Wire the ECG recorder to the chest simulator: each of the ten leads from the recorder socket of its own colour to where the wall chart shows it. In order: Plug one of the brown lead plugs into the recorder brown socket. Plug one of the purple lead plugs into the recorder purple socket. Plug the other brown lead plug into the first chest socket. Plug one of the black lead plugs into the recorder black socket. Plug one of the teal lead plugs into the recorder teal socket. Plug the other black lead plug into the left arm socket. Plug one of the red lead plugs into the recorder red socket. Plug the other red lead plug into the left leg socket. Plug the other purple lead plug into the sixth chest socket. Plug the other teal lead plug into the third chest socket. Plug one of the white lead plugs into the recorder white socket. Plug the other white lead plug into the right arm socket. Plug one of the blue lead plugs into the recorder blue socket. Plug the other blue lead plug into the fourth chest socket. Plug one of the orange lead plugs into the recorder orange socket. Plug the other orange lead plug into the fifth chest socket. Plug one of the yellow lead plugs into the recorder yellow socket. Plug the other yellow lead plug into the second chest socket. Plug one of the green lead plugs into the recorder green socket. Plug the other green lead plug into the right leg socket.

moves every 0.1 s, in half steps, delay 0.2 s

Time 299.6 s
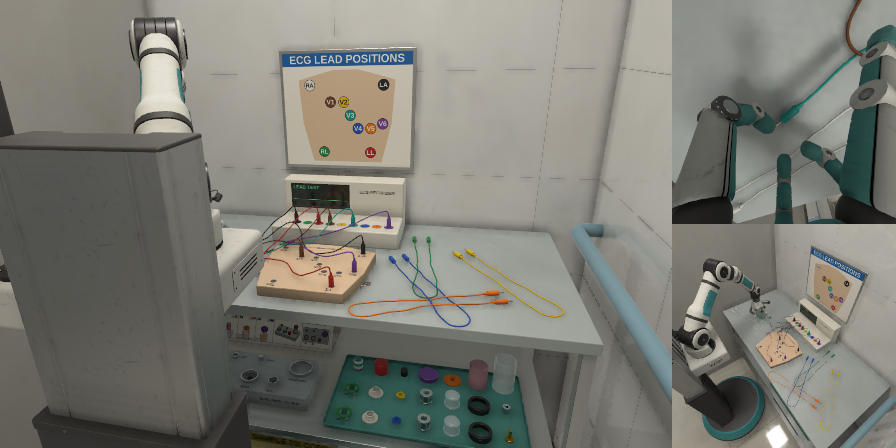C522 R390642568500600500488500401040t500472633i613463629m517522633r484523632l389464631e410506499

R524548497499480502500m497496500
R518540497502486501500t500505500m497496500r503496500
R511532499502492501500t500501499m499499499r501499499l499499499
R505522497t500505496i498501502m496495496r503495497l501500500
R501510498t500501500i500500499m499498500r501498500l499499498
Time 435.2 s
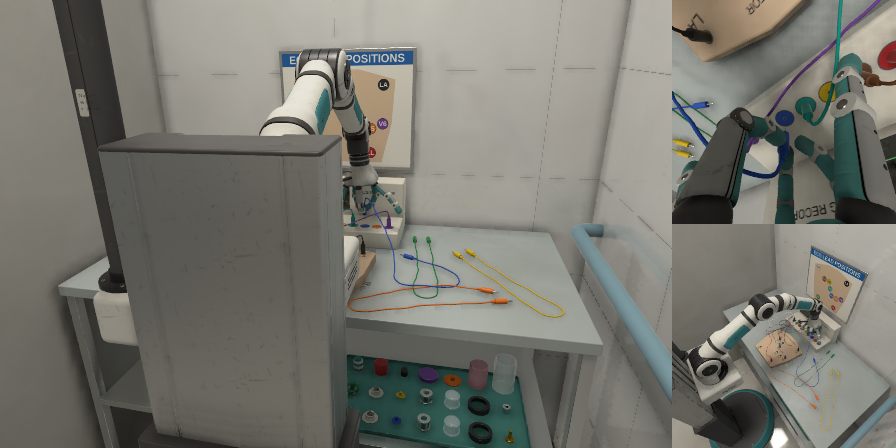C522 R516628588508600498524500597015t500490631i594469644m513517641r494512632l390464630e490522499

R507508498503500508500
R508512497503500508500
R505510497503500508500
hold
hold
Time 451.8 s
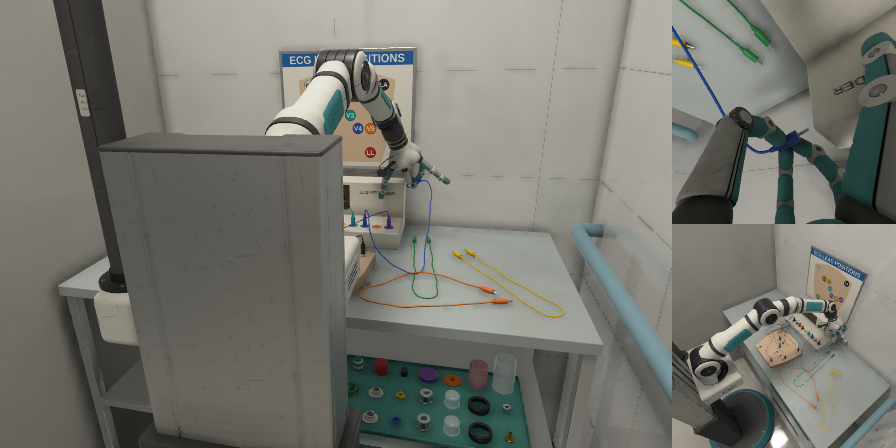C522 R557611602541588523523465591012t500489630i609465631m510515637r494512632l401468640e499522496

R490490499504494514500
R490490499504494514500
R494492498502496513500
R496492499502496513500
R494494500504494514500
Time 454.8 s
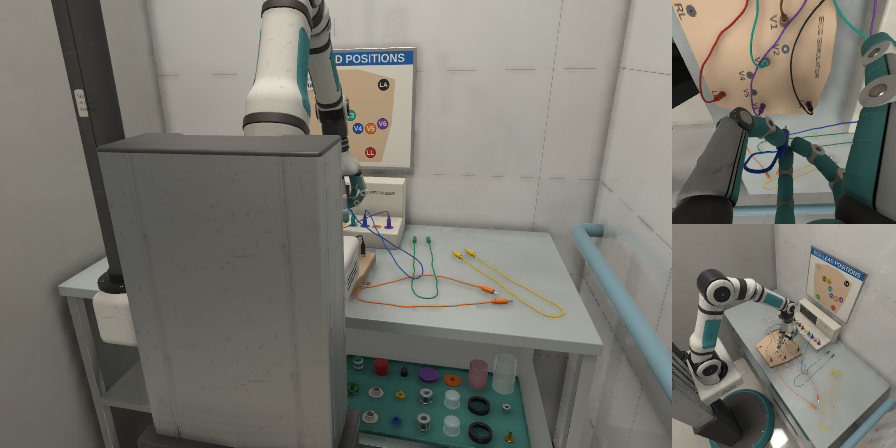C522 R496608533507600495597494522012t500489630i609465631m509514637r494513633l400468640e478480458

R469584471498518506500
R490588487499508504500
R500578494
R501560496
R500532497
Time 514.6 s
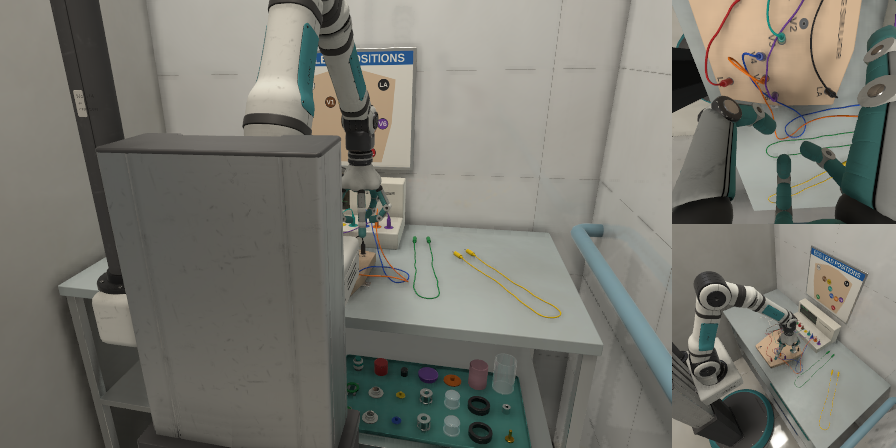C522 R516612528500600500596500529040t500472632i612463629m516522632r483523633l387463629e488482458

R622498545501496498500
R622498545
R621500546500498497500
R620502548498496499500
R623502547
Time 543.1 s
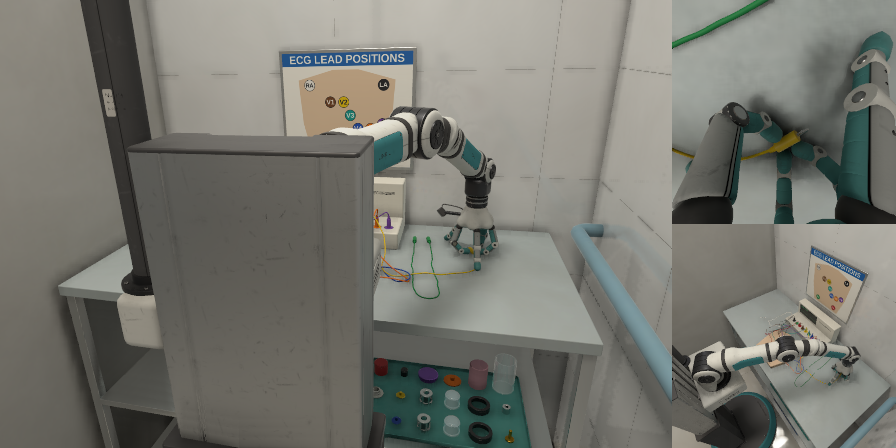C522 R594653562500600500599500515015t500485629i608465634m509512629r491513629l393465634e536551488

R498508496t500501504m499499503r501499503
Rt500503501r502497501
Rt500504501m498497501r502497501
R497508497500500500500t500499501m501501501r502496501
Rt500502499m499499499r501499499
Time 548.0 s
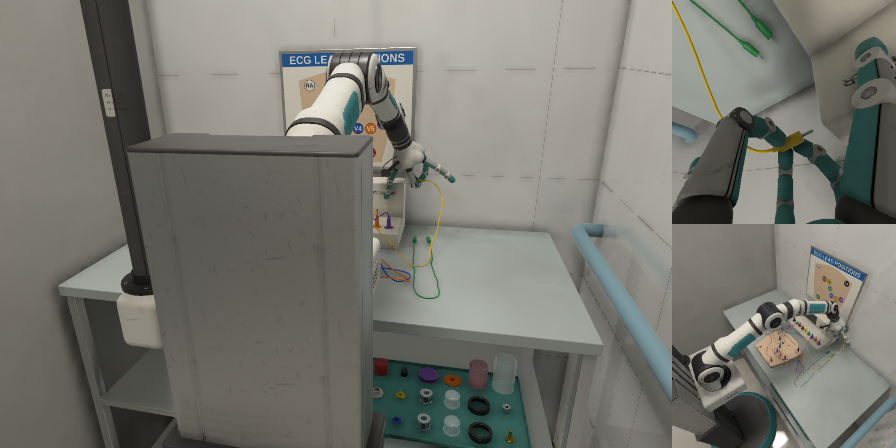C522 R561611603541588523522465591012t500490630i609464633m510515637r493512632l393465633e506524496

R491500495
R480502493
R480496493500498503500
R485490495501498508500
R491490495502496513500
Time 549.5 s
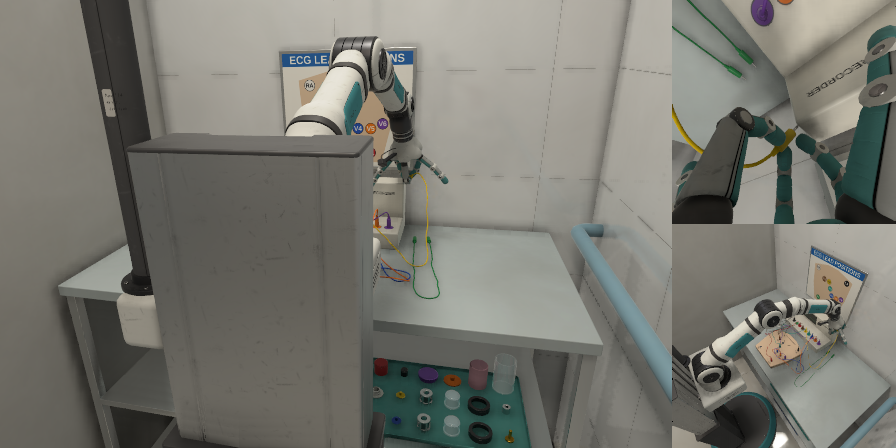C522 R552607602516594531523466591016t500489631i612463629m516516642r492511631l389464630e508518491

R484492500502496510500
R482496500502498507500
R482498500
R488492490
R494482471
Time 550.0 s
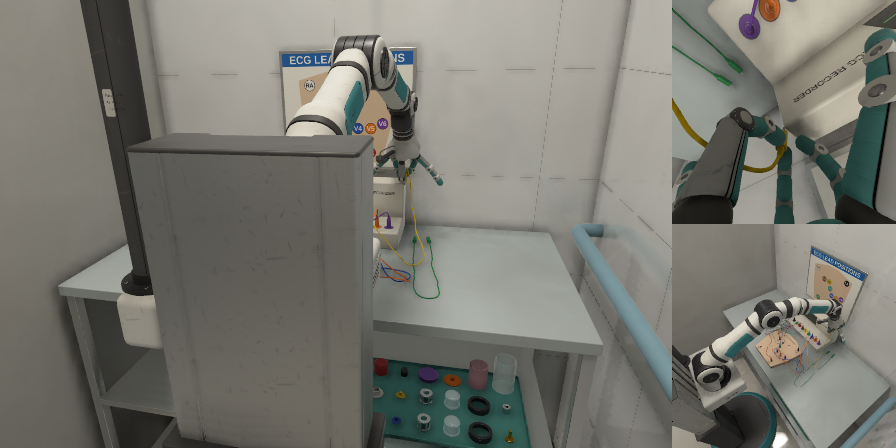C522 R547606603509594533523466591016t500489631i611464630m514518642r492512632l389464630e508517491

R483482440497500500500
R468486414494502500500
R447494399489502501500
R432502394486502501500
R421506395484504500500
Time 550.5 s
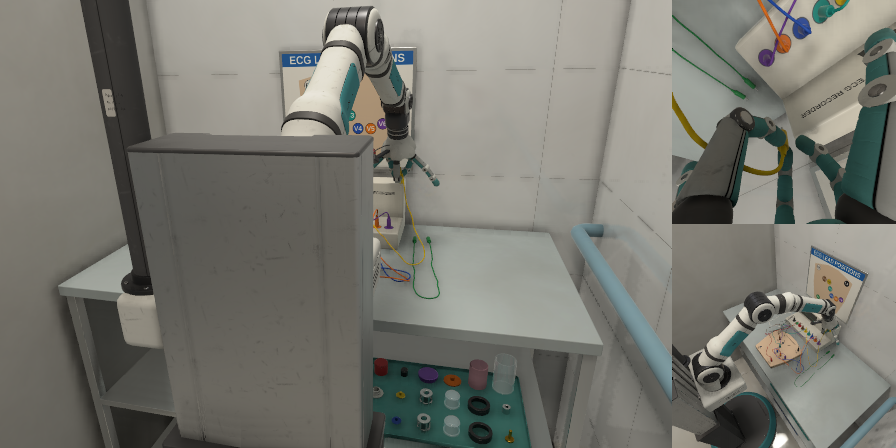C522 R540603586509595530524469592016t500490630i611464630m514518642r493513632l389464630e503501480

R413506399483504501500
R407504409482504503500
R399506421480506501500
R387506432480506501500
R379506441480504501500
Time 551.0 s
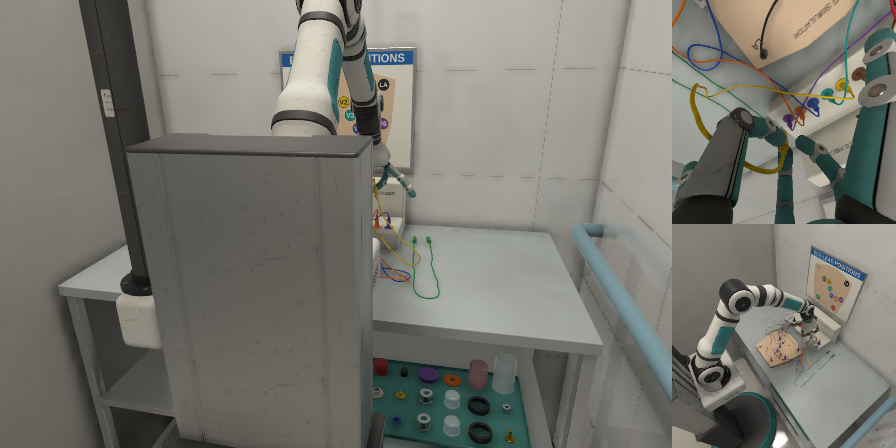C522 R517605561509598515527483595016t500490630i611464630m514518642r493513632l389464630e492488468

R378508445482504503500
R384516451483506501500
R405538460486504501500
R428564473489502504500
R462582483
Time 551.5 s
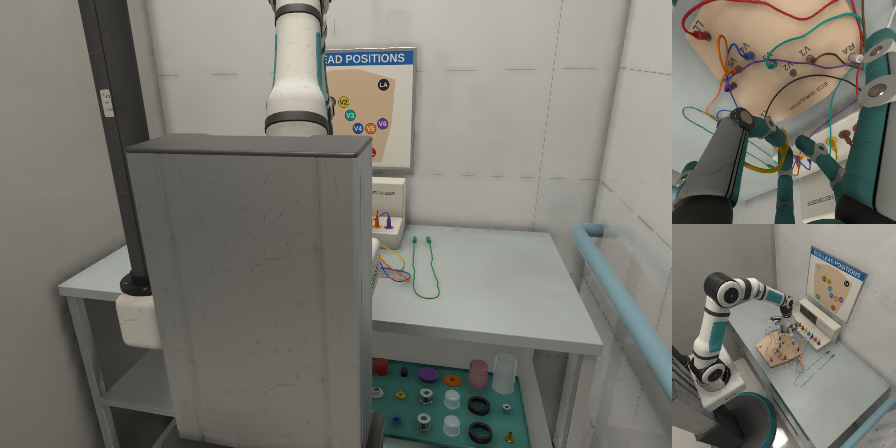C522 R486610547510600500532497595016t500490630i611464630m514518642r493513632l389464630e481486466

R487586491499502502500
R498576496
R500562497
R500534497
hold
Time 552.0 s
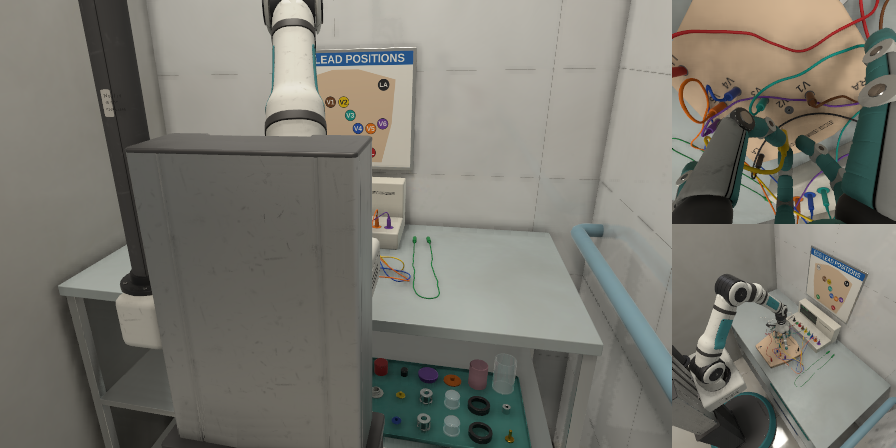C522 R481631545509600497533500595016t500490630i611464630m513518642r493513632l389464630e479494477

R500498497500500500500
hold
R501498498
hold
hold
R500502500502500504500
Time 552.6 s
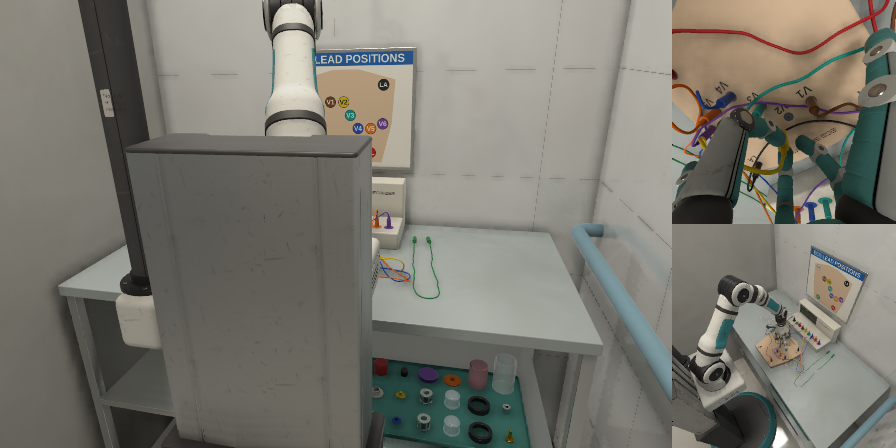C522 R481633545509600497533500595016t500490630i611464630m513518642r493513632l389464630e479495478

R497508503504500511500
R495510503505500512500
R495508503504500511500
hold
hold
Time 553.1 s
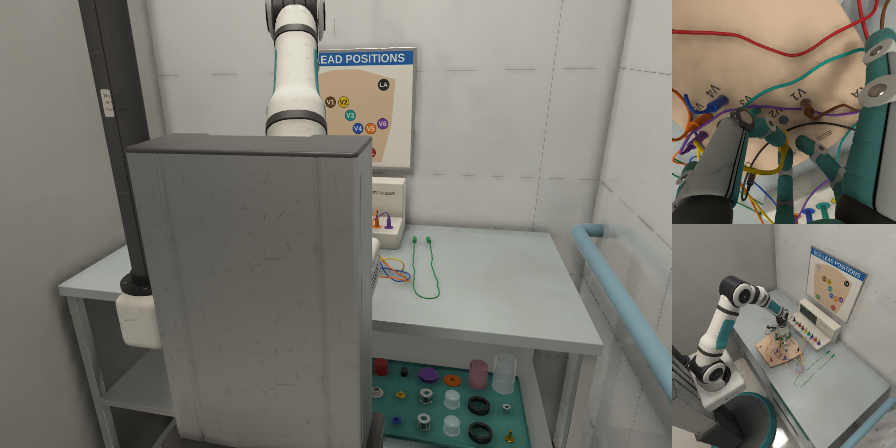C522 R479635546501600500533500595016t500490630i611464630m514518642r493513632l389464630e480496479

hold
R500506494
R499512492
R500514494
R500510497
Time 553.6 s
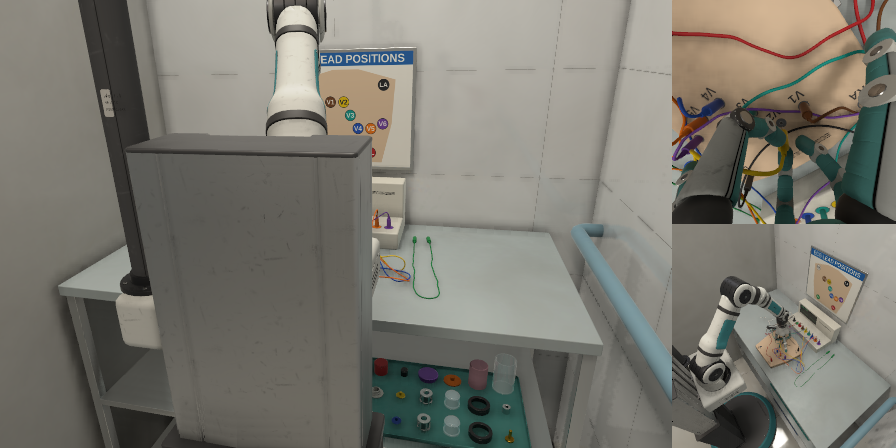C522 R479637545500600500533500595016t500490630i611464630m513518642r493513632l389464630e480496479

R501506498
R501504498
R503504497
R503506497
hold
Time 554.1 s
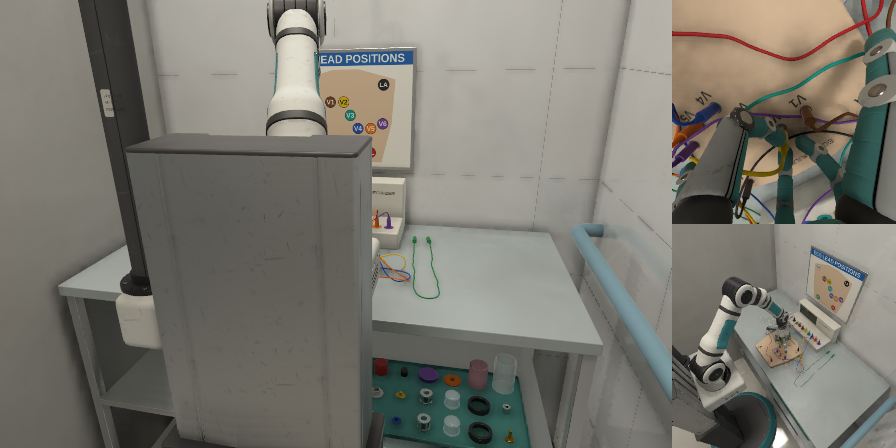C522 R479639545500600500533500595016t500490630i611464630m514518642r493513632l389464630e480497481

hold
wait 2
R501502496
R501504496
R501506496
R501508496
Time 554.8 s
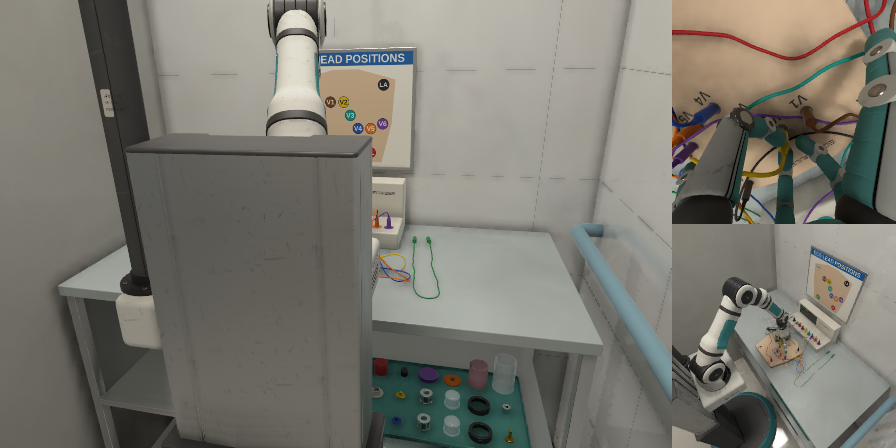C522 R479640545500600500533500595016t500490630i611464630m513518642r493513632l389464630e480498481

R501506496502500501500
hold
hold
Rt500496503i501500500m495493490r499498501l498500500
Rt500491504m497497492r496501502
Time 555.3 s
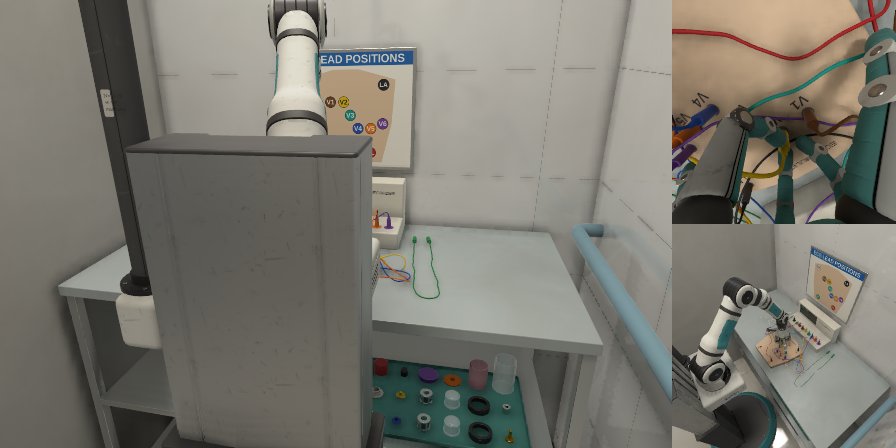C522 R479641545500600501533499595015t500490629i611464630m513518642r493513631l389464630e480498481

R503502497t500489504i501500499m498498492r495502501l499500500
Rr496502501
Rt500499500r498501500
R503490497r501500500
R503482497
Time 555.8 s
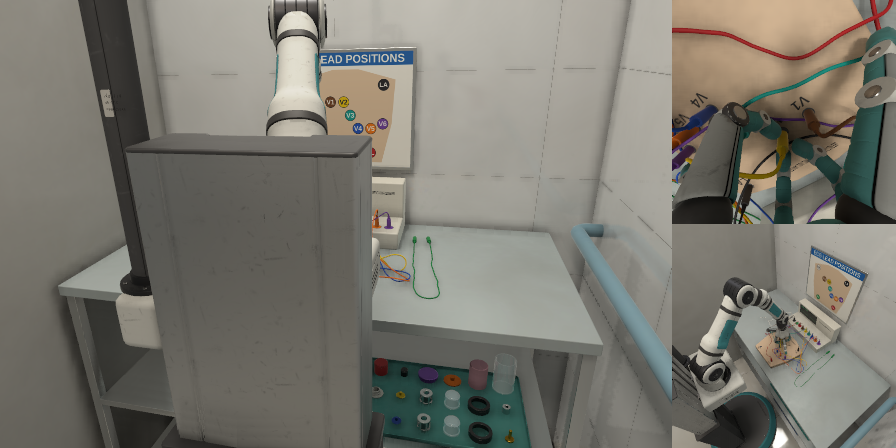C522 R479641545500600500533500595021t500480633i612464629m510514633r488514633l387464629e480498481

R504476498i500500501
R503476500t500501500
R503484500i500500501
hold
hold
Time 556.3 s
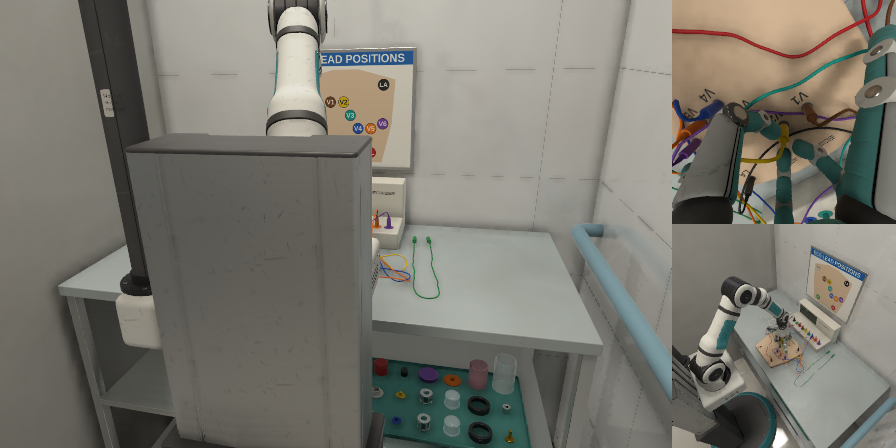C522 R480637545500600500533500595020t500482633i613463629m510514632r490514633l387464629e481496479

Rt500502500m499499500r501499500
Rt500505500m497496500r503496500
Rt500505500
Rt500505500m497496500r503496500
Rt500505500m497496500r503496500
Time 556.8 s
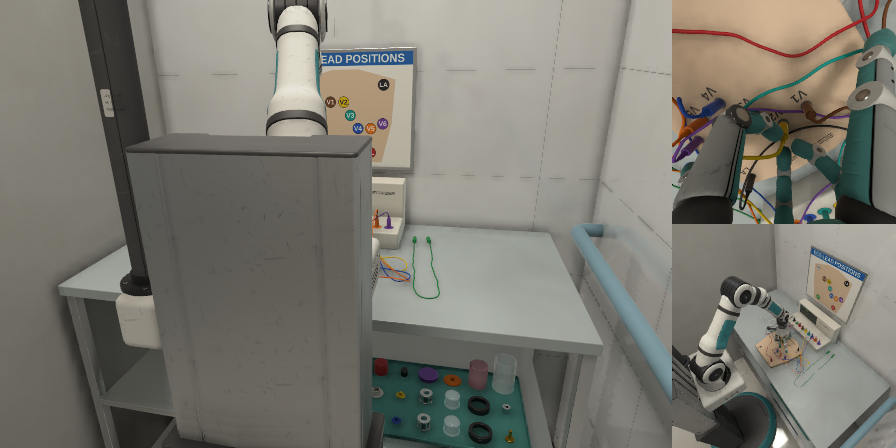C522 R480637545500600500533500595012t500486633i611464631m509512633r492512633l387464629e481496479

Rt500505500m497496500r503496500
Rt500505500m497496500r503495500
Rm496495500r504495501
Rt500500499m497496500r501500498
Rt500507495i500500499m496495495r505495494l502500502
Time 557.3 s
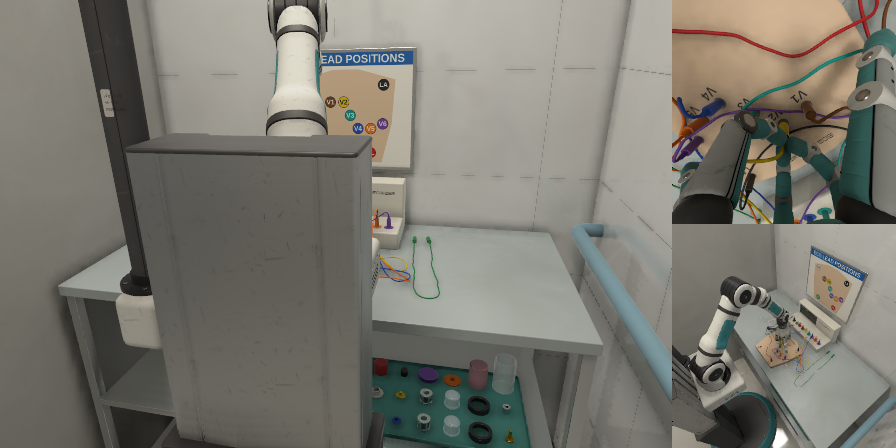C522 R480636545500600500533500595002t500492634i611464631m506508634r494507635l387464629e481496479

Rt500513489i498501502m493491490r508490489l505501505
R501502498t500514489i494502505m492491489r509489489l506502505
R501504498t500513491i494502505m493491491r508489491l506502505
R500510497t500514489i494502505m492490490r509488489l506502505
R500514497t500515488i494502505m491488489r510487488l506502505
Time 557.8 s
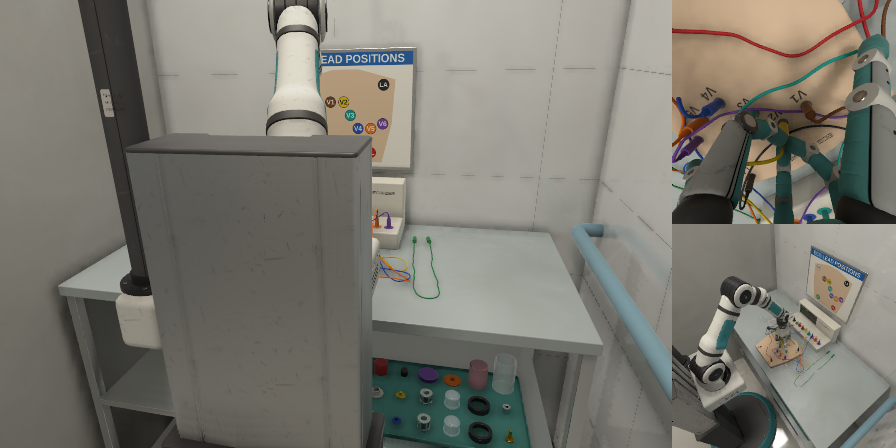C522 R480637545500600500533500595002t500492633i606466636m505507634r494508634l393465634e481496479

R503516497t500516486m491487487r510486486l506502505
R503518497l506502504
R503516497l503501502
R500520497
Rl503501502
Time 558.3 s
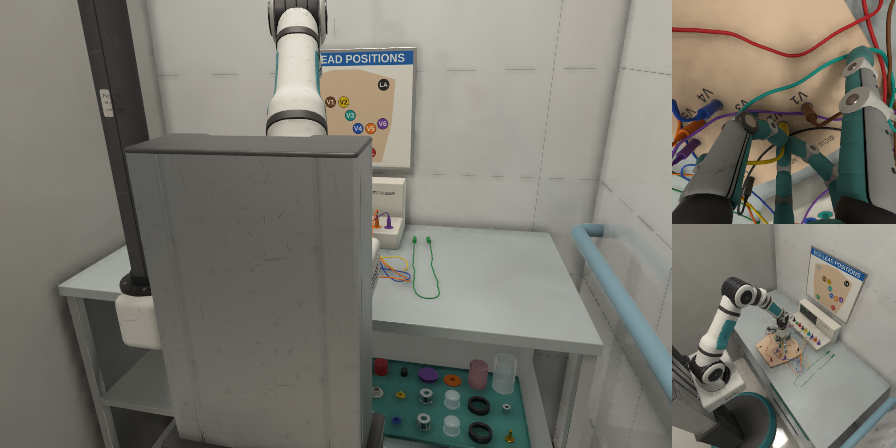C522 R480638545500600501533499595002t500492633i600468640m505507634r494508634l401468640e481497480

hold
R501516498
R503510497
R503506497
R501502496
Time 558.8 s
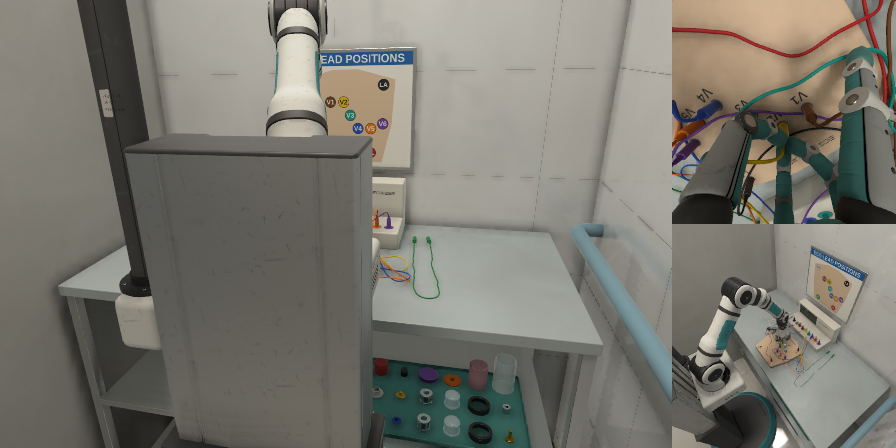C522 R480638545500600501533499595002t500492633i600468640m505507634r494508634l404469642e481497480

R501500496
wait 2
Rt500514487m492489488r509487487l499500499
Rt500505493i505498496m497496493r504495493l493498495
Rt500493498i509497492m504505498r497505498l487496490
Rt500487500i508497493m506509500r494509500l486495489
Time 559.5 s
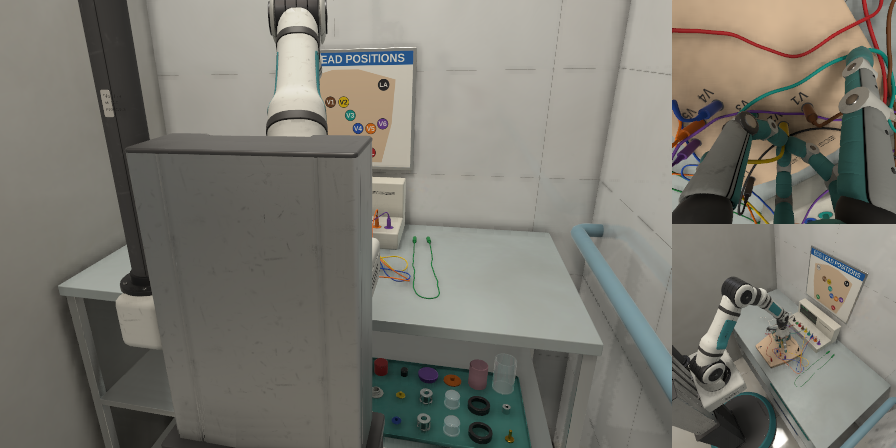C522 R480638545500600500533500595002t500493633i600468640m505507634r494508634l404469642e481497480

R501498498t500487501i508497493m507510501r493509500l489496491
Rt500492501i507498494m504507501r496506500
Rt500498500m502502500r498502500
hold
R501490498
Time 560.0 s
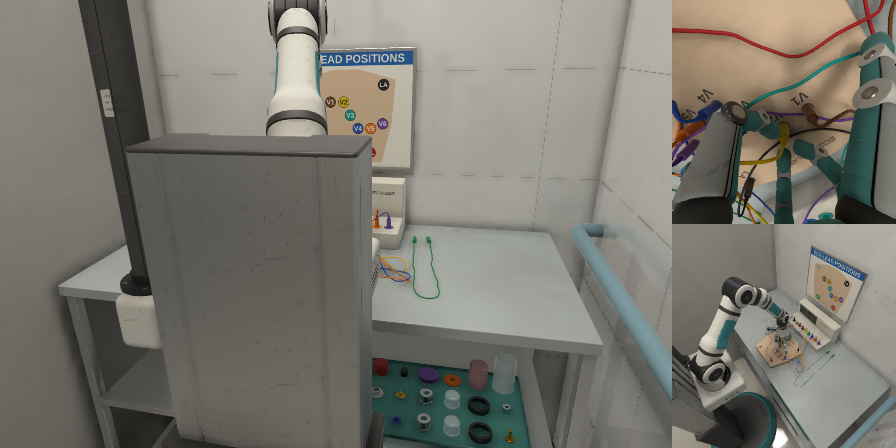C522 R480638545500600500533500595025t500479632i611464630m512516632r488516632l388463629e481497480

R501474498
R501450496
R502420494
R507396498500502500500
R516382503500506500500r501500500
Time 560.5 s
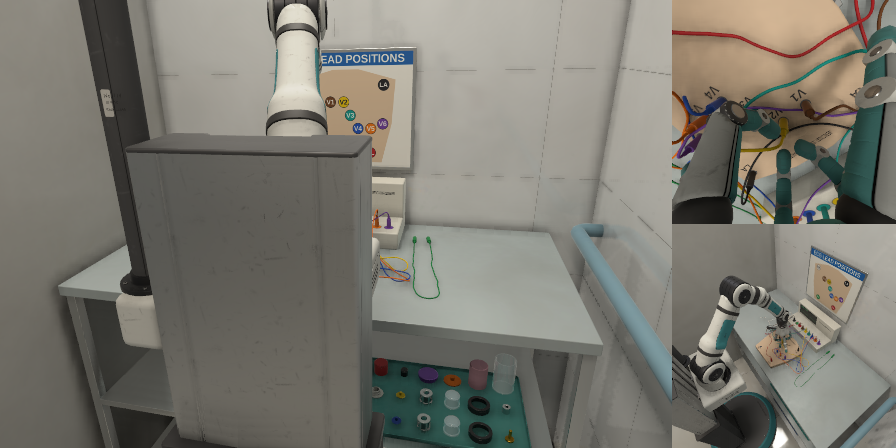C522 R480631545500600500533500595025t500480632i613464629m512516632r488516633l387463629e481492474

R539394513500516500500
R574426527497532500500
R604462539497546500500
R620486545500550500500
R624498543500552500500
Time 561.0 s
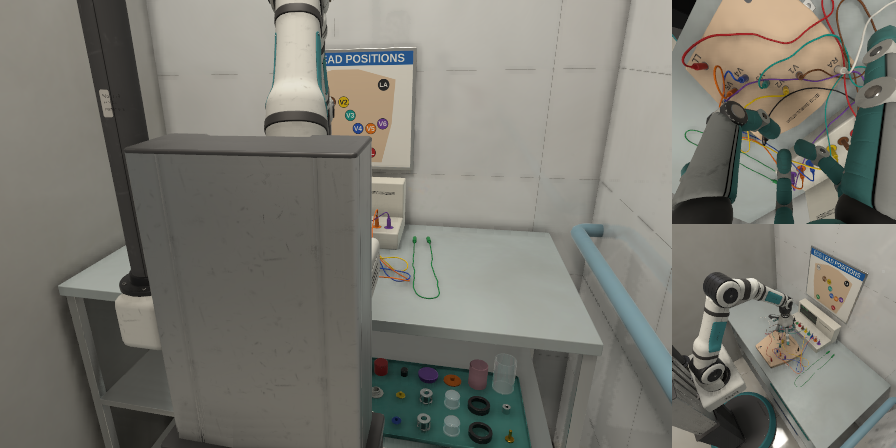C522 R491606549500600500548500587024t500480632i613464629m512516632r489516633l387463629e486486466

R624502543500552500500
R621500543501552498500
R619498542501552498500
R621498541501552498500
R624502543501552498500
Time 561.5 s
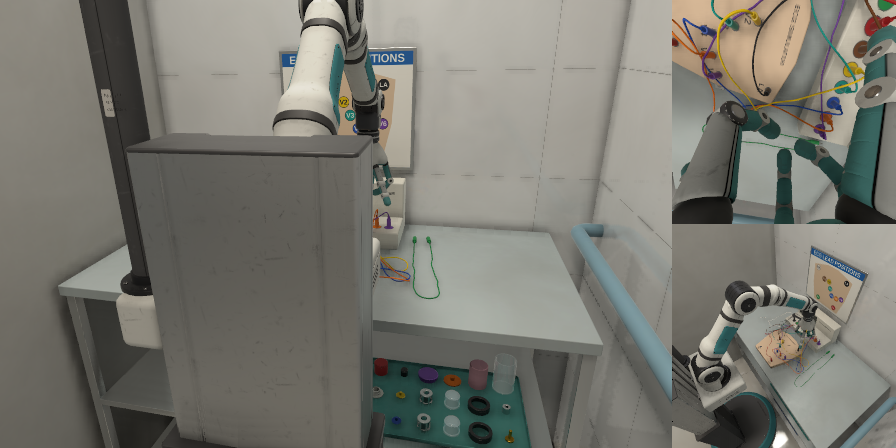C522 R523606562499600500584501555024t500480632i613464629m512516632r489516633l387463629e500496477

R624504543500552497500
R621506541500550497500
R608522534501546498500
R585550523503536500500
R555572513501524498500
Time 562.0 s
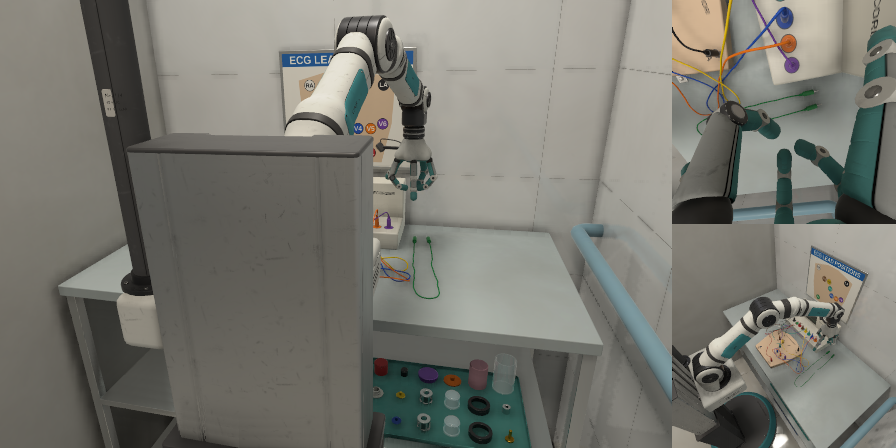C522 R556607574500600499600500510024t500480632i613464629m512516632r489516633l387463629e515516487

R523584507
R504588501501502498500
R497588497
R497580497
R497568497
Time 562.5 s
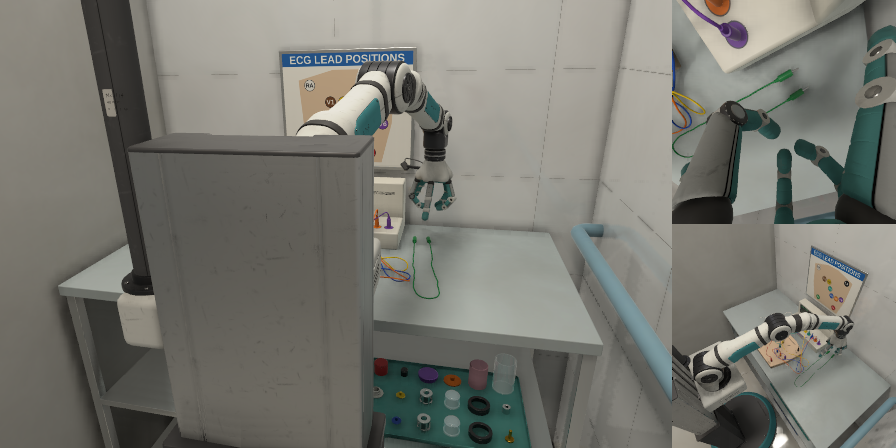C522 R566628577500600499600500495024t500480632i613464629m512516632r489516633l387463629e521532492

R500546497
R500522497
hold
hold
hold
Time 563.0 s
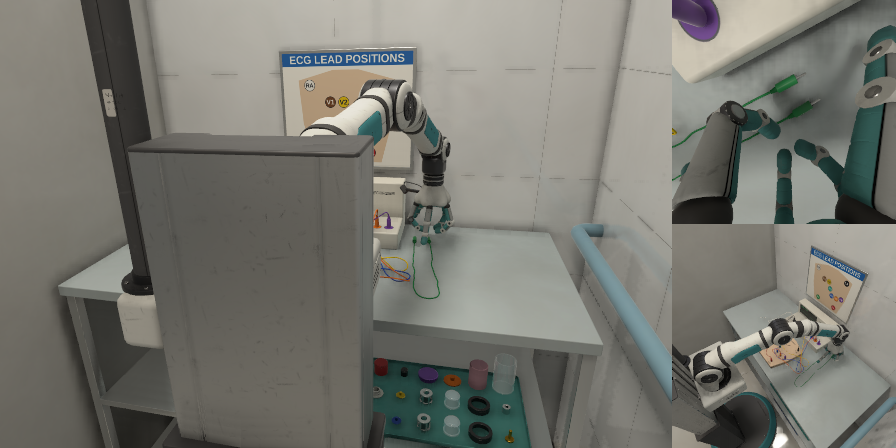C522 R566641577500600500600500495024t500480632i613464629m512516632r489516633l387463629e522538494

hold
hold
R498496499
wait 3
R501520498
R501540498
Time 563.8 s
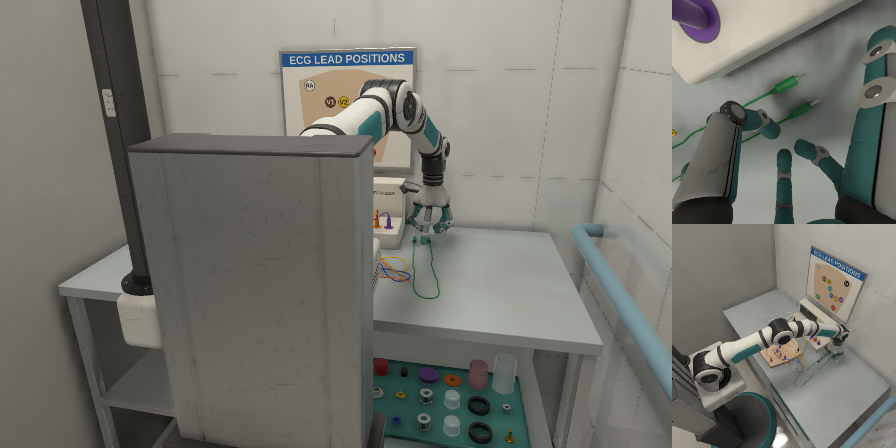C522 R566641577500600500600500495024t500480632i613464629m512516632r489516633l387463629e521538494

R501550498500502500500
R500542500
R501532498
R501520498
R501508498
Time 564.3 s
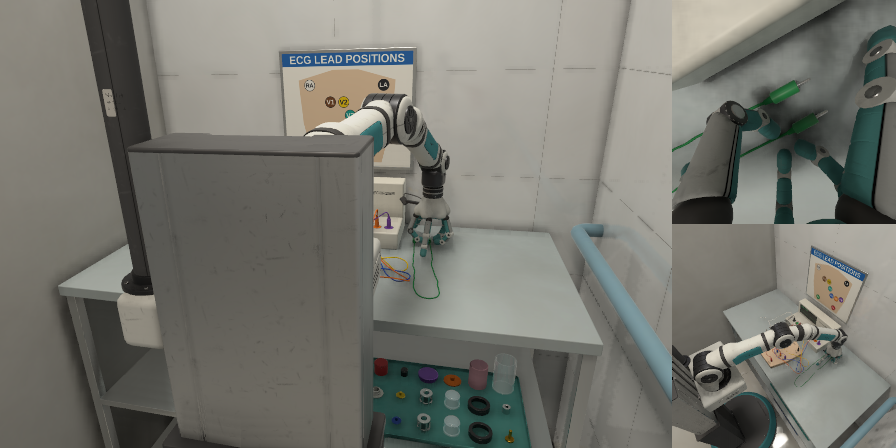C522 R566652577500600500600500494024t500480632i613464629m512516632r489516633l387463629e522546496

hold
hold
Rt500503500m498498500r502497500
Rt500505500m497497500r502496500
Rm497497500r502496500
Rt500504500m497496500r502496500
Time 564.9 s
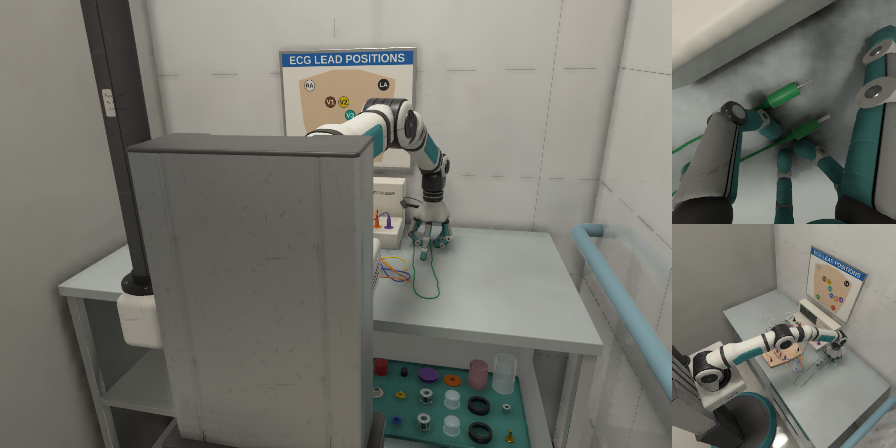C522 R566653577500600500600500494020t500482632i613464629m511515632r490514632l387463629e523547496

Rt500504500m497496500r503496500
R500500497t500504500
Rt500504500m497496500r503496500
Rt500504501
Rt500504501m497497501r503497501
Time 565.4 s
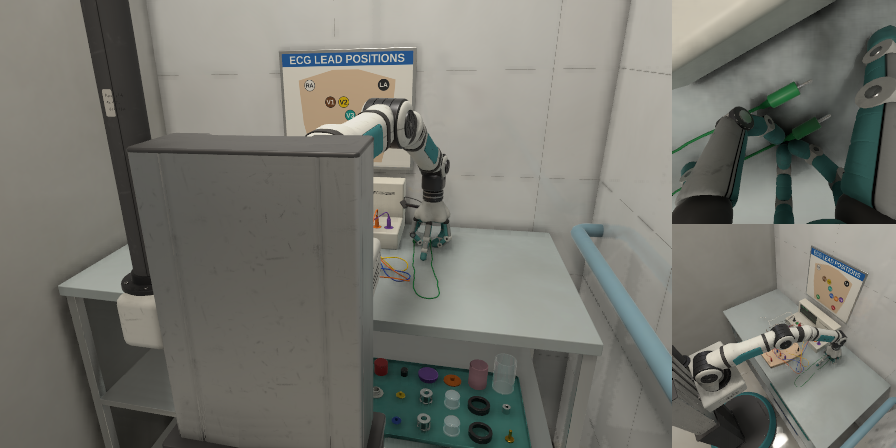C522 R566653577500600500600500494007t500489632i613464629m507510632r493509632l387463629e523547496

Rt500504500m497497500r503497500
Rt500505500m499500500r504496501
Rt500506499r505495501
Rt500501499m499499499r503498499
R498500499t500504496i498500502m496495497r504497496l501500501
